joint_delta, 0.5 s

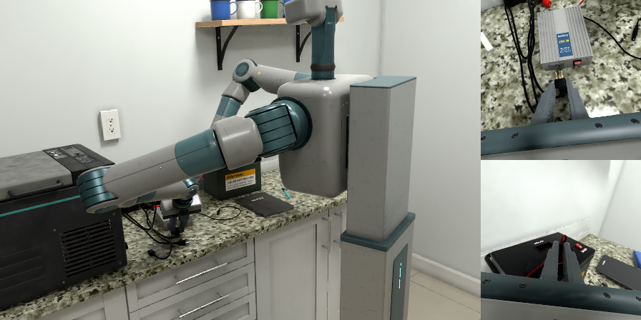R joints 102 8 -147 99 -112 111 -16, 639 -336 206, 31 -94 -16, -95 -32 0, 10. L joints 70 40 -105 123 -153 61 -109, 565 90 27, 50 -29 -81, -51 -86 0, 24. Torso joints 706. Base. Camera -494 1108 694, 58 -77 -28, -80 -59 -4

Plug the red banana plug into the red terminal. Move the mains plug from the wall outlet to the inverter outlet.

R502499503503504501502512 L501498498494508500498477 B500500500
